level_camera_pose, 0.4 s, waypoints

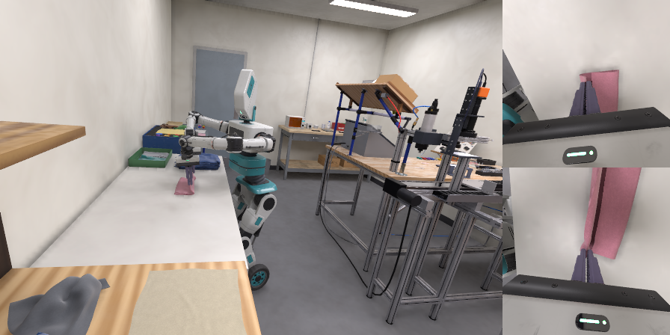R -353 566 1662, 12 99 -7, -98 10 -17, 4. L -316 557 1425, 9 99 11, -98 11 -19, 3. Base. Camera 1455, 3 29 96, 100 -9 0
R412641666512599493402510483004 L421639606509599511402511481003 B500500500

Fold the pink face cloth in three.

R403644664517598494403516483006 L411642604515598511403517482000
